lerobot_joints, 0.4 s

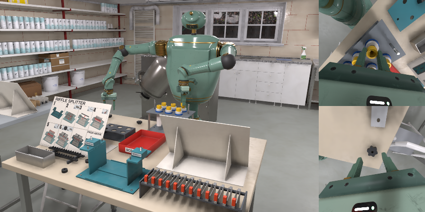R joints 74 86 -122 88 -101 48 -39, 257 -578 74, 0 0 -100, 46 -89 0, 56. L joints 86 16 -109 117 102 -89 72, 296 27 197, 0 0 -100, 84 54 0, 30. Torso joints 507. Base. Camera 1939 570 663, -88 -38 -27, -40 92 1
{"right_j1.pos": 73.8, "right_j2.pos": 86.4, "right_j3.pos": -121.5, "right_j4.pos": 87.5, "right_j5.pos": -101.4, "right_j6.pos": 47.5, "right_j7.pos": -38.9, "right_grip.pos": 51, "left_j1.pos": 85.8, "left_j2.pos": 16.2, "left_j3.pos": -108.7, "left_j4.pos": 117.1, "left_j5.pos": 101.6, "left_j6.pos": -88.9, "left_j7.pos": 72.5, "left_grip.pos": 27, "t1.pos": 507.3, "forward.pos": 0.0, "left.pos": 0.0, "turn_left.pos": 0.0}

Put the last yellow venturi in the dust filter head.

{"right_j1.pos": 73.8, "right_j2.pos": 86.4, "right_j3.pos": -121.5, "right_j4.pos": 87.5, "right_j5.pos": -101.4, "right_j6.pos": 47.5, "right_j7.pos": -38.9, "right_grip.pos": 51, "left_j1.pos": 84.9, "left_j2.pos": 16.1, "left_j3.pos": -109.1, "left_j4.pos": 116.4, "left_j5.pos": 100.4, "left_j6.pos": -88.4, "left_j7.pos": 72.1, "left_grip.pos": 24, "t1.pos": 507.3, "forward.pos": 0.0, "left.pos": 0.0, "turn_left.pos": 0.0}
